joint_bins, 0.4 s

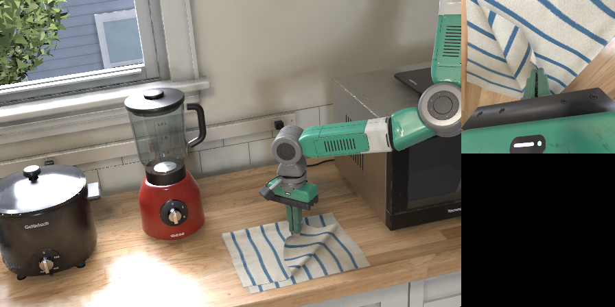R joints -66 36 102 86 -35 -80 -72, 411 12 48, 0 0 -100, 65 -76 0, 2. Torso joints 491. Base. Camera 790 1297 906, -16 -89 -43, -97 23 -9

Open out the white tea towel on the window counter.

210 142 89 80 109 140 159 11 128 128 128 128
